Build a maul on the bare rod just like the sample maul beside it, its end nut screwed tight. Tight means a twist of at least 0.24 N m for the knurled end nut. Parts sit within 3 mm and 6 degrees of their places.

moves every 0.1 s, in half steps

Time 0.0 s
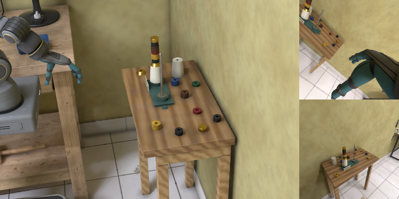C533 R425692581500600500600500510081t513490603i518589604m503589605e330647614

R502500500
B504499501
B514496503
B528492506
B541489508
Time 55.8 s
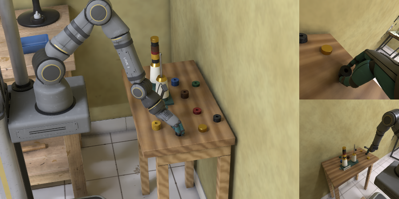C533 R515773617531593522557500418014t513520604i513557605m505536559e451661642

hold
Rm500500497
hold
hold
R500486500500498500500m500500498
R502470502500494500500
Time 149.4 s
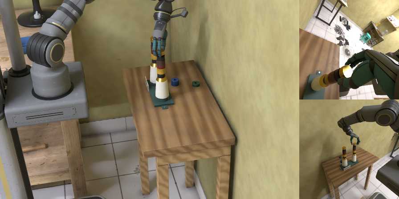C533 R501720674500600501467500406037t513514605i520563605m506564606e439654673

R500498498500372500500t499497500
R500498498500372500500
R500498498500372500500
R498498498500372500500
R498498498500372498500
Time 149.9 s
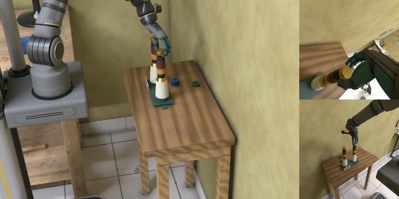C533 R501719674499600500563501422042t513512605i520566605m506567606e422637665

R500498498500374498500
R500500498502376500500
R500500498502388500500
R498500498502400500500
R500500500502412500500
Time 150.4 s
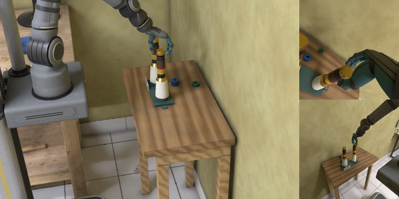C533 R501720674499600500600501502042t513512605i520566605m506567606e417627647

R502498498502426500500
R504498496502440500500
R504498496500448500500
R504498498500448500500
R502498500502442500500
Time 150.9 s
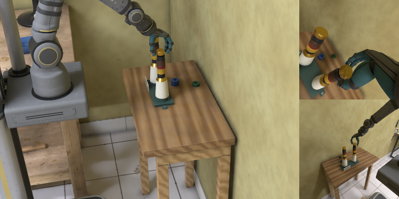C533 R502720674499600498588502548042t513512605i520566605m506567606e421626636

R502498500502432500500
R502496500504422500500
R502496502504410500500
R502496502504394500500
R502498500502382502500
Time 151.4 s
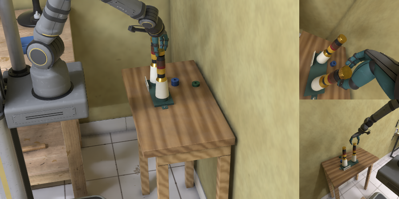C533 R502719675500600499546501589042t513512605i520566605m506567606e431629626

R502500498502374502500
R502502498500372502500
R500502498500372500500
R500502496500374500500
R500502496500374502500
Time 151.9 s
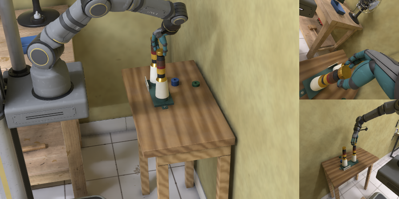C533 R502719676501600501441500581042t513512605i520566605m506567606e451644623

R500502498498374502500
R500504498498374500500
R500502500498374500500
R498502500498372500500
R498500500496392500500
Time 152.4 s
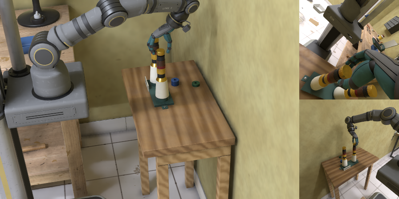C533 R501719675500600502400500494042t513512605i520566605m506567606e462659636

R498500500496436500500
R498500498496474500500
R500500498
hold
hold
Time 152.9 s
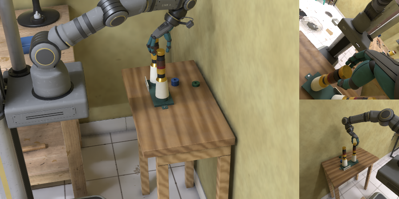C533 R501719675500600500403500475042t513512605i520566605m506567606e462661641

R500498498500502500500t500506500i500495500m500495500
R500498498500504500500
R500498498500508500500t500506500i500495500m500494500
R500500498500512500500t500505500i500495500m500494500
R500500498500522500500t500504500i500495500m500495500
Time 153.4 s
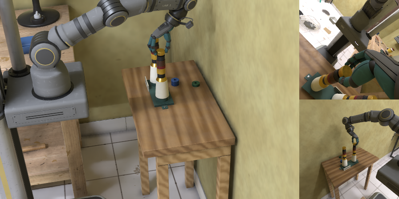C533 R501719675500600500402500481029t513519605i520560606m506560606e462661641

R500500498500538500500t500506499i500497499m500497499
R502500498500570498500t502515496i499494498m499494497
R502500496500600500500t503523492i498490497m499490496
R500498498500620500500t504522493
R500498498502626500500t504522493i498487497m500489496
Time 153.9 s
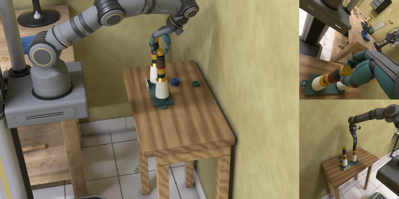C533 R501720676500600499411501546025t512522604i520559605m505558605e460656631

R498498498502628500500
R500498498502628500500e430420456
R500498498500628500500t503520493i499488497m500491497
R500498498500628500500t503518495i499490498m500492498
R500498498500628500500t503517495i499491498m500493498
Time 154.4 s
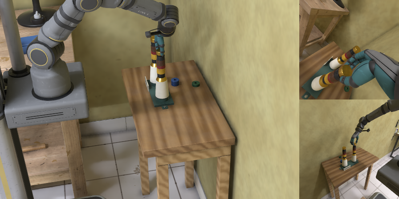C533 R502720676500600499491501600025t512521604i520559605m505558605e445638622

R500498498500628500500t503515496
R500500498500626500500t503513496i499492498m500494498
R498500498500622500500t503512497i499493498m500495498
R498498498500602498500t503511497
R500498498500576498500t503514496i498493498
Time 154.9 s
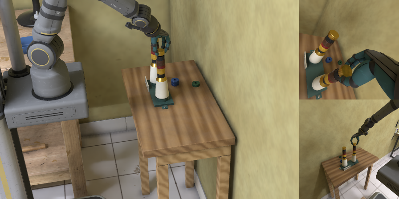C533 R502720674499600499570501572025t512520604i521559605m506558605e427627629

R500498498500560498500t503518495i498491498m499493498
R500500500500554500500t503520494i498489497m499492497
R500498502500552500500t503522493i498488497m500491497
R500498500498552500500m500491497
R502498500498552500500
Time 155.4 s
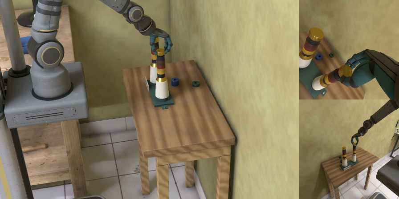C533 R502720674499600500594501534024t512521604i520559605m505558605e420626638

R502498500498552498500t504520493
R504498498498554498500t504519494i499489497m500492497
R502498498498566500500t504518495i499490498m500493498
R502498498498590500500
R502498500498612498500t503517495e499528586
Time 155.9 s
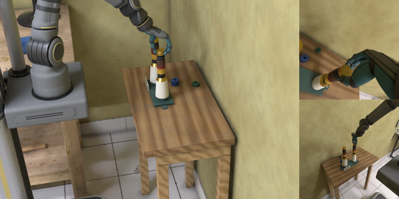C533 R502720674498600501597502476025t513521604i520559605m505558605e417627648

R504498500498624498500t502516496i499491498m500494498
R502498500498626500500t502515496m500495498
R500500500498626500500t502514497i499492498
R500500500498626502500t503513497m500495499
R500500500498626502500
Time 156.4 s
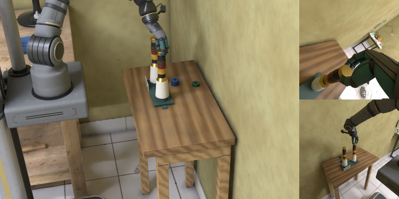C533 R501719674500600501532500405025t512521604i520559605m505558605e423639668

R500500500500628502500m500496499
R500500498500628502500t503512497i499493498
R498500498500626502500
R498500498500626502500t503511497
R498500498500606502500t503512497
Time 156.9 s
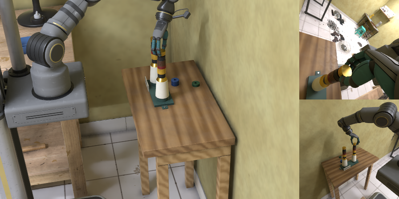C533 R501720675501600500438500422025t513520604i521559605m505558605e441656672

R500500498502564504500t503514496i498492498m500495498
Rt503517496i498491498m500494498
R498498498502506502500t502515496m500495498
Rt502513497i499492499m500496499
Rt502512497
Ri499492498
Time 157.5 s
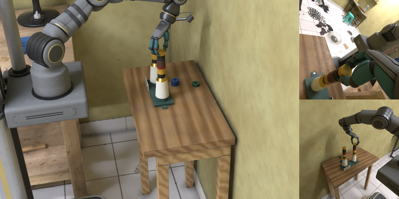C533 R500720675500600500424500435025t513521604i520559606m505558605e446660670

R500500498500498500500t501507499i499496499m500498499
R502500498500494500500t500501500i500499500m500499500
R500500498500486500500t500499500i500501500m500501500
R500500498502474500500t500499500i500502500m500502500
R500500498502450500500t500498500i500502500m500503500
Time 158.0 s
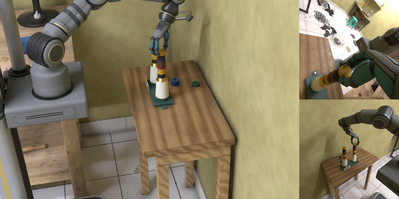C533 R500720675500600500432500427029t513519605i520561606m505559605e445659671

R500500498500418500500t500498500i500503500m500503500
R500498500500390500500t500493500i500506500m500507500
R500498500500376500500i500504500
R500498498500372500500t500496500m500504500
R500498498500372498500
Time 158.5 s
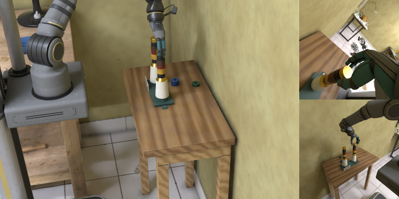C533 R501720674499600501513501401041t513513605i520566606m505566605e430646672

R500498498500372498500
R500498498500372500500
R500498498500374500500
R498500498500374500500
R498500500502378500500
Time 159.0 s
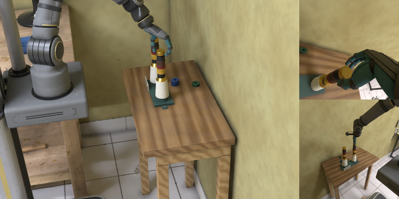C533 R502720674499600499591501459041t513512605i520566606m505566605e418631657

R498500500502390500500
R500500498502402500500
R502498498502418500500
R504496496502432498500
R502496496502442498500
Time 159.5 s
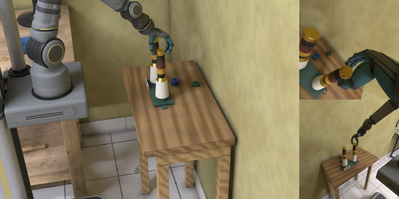C533 R502720674499600499596501527041t513513605i520566606m505566605e419626641

R502498496502448500500
R502498498502448500500
R502498500502440502500
R504498500502428500500
R504498500502420500500e544516458
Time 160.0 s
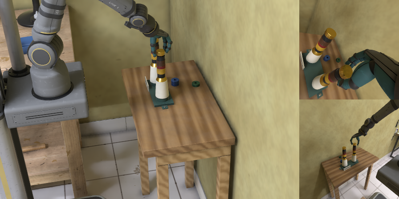C533 R502720674500600498573501569041t513512605i520566606m505566605e425626631

R504496500504406500500
R502498502502390500500
R502498500502378500500
R500500498502374502500
R500500496500372502500
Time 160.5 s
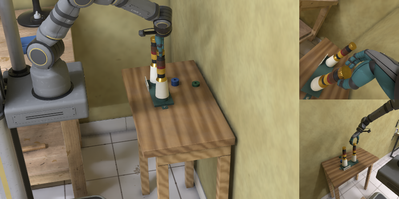C533 R502719676500600500492500600041t513512605i520566606m505566605e441635623

R500502496500372502500
R502502496500374502500
R500504496498374502500
R500504496498374500500
R500502498498372500500
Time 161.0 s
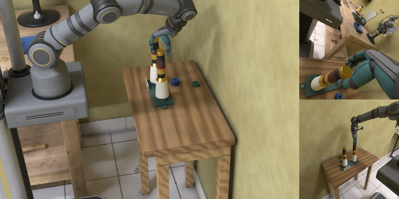C533 R501719675501600501411500546041t513512605i520566606m505566605e458652628

R500502498498372500500
R500500500496374500500
R498500500496406500500
R498498500496450500500
R500500498498482500500
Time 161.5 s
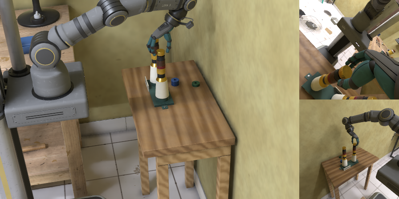C533 R501719675500600501403500476041t513512605i520566606m505566605e462661641

hold
R500500498
hold
Rt500502500i500498500m500499500
R500498498500502500500t500506500i500494500m500495500
R500496498500504500500
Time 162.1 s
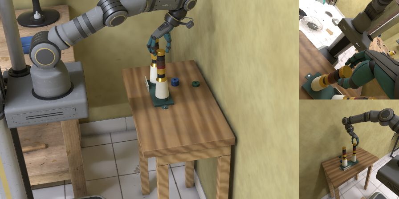C533 R501720675500600500403500475035t513515605i520563606m505564605e462661641

R500496498500506500500t500505500i500494500m500495500
R500498498500510500500t500505500i500495500m500495500
R500500498500520500500t500502500i500498500m500497500
R500500498500532500500t500508498i499495499m500496499
R500500498500560500500t501515496i499492498m500494498
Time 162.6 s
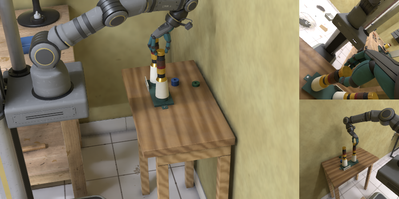C533 R501719675500600500400500491027t512519604i520558606m505560605e462661640

R500500498500592500500t502516495m500493497
R498498498500614500500t503517495i499490497m500491497
R500498498500624500500t503519495i498489497m500490497
R500498500500626500500t504521494i498488497m500489497
R500498500502628500500
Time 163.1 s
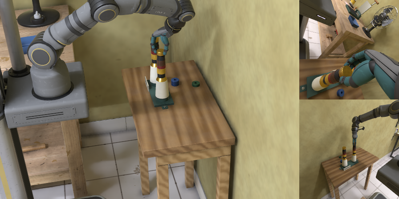C533 R501719676500600499431501573025t512521604i521557605m505559605e457650626

R500498500502628500500t504520494i498489497m500490497
R500498498502628500500t503518495i498490497m499491497
R500500498500628500500t502516496i498491498m499493497
R500500498500628500500t502514497i498492498m500494498
R500500498500628500500t502513497i498493498
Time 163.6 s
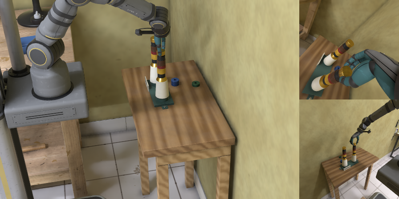C533 R502720675499600500526501597025t513520604i521557605m505559605e438633622

R498500498500626500500
R498500498498608500500t502513497m500495498
R500500498498582498500
R502500498500562498500t503514496m500494498
R502500498500554498500t503515496i498492498m500493498
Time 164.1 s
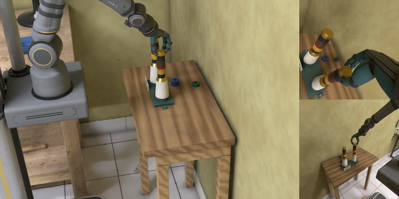C533 R502720674499600500584501555025t513520604i520558605m505559605e424626632

R500500500500552500500t503517496i498491498
R500500500500552500500t502518495i498489497m500492497
R500500500500552500500t502519494m500491497
R502500498500554500500t502518495
R502500498500554500500
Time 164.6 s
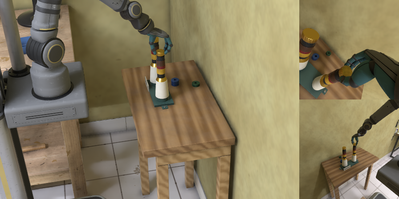C533 R502720674499600500599501517025t513521604i520558605m505559605e419626641

R502500498500560500500m500492497
R502500498498582500500
R502500498498606500500
R502498498498622498500t502517495i499490497m500493498
R502498498498628498500
